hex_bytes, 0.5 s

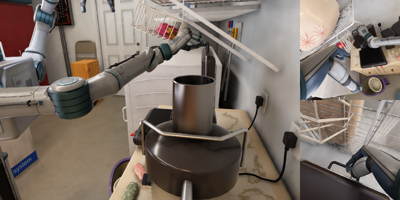R 197 60 791, 93 28 24, 30 -95 -7, 0, tips 15 44 121, 21 54 121, 4 51 123, -12 48 118, -27 54 107. L -205 -81 869, 0 100 0, -99 0 -17, 93, tips 15 10 122, 21 -103 119, 4 -105 123, -13 -106 119, -28 -102 98. Camera 479, -1 34 94, 100 3 0

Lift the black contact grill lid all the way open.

7CF81E860800800800FE6800800800800800800800800800800800800800800800800800800800800800000800800800800800800800800800800800800800800800
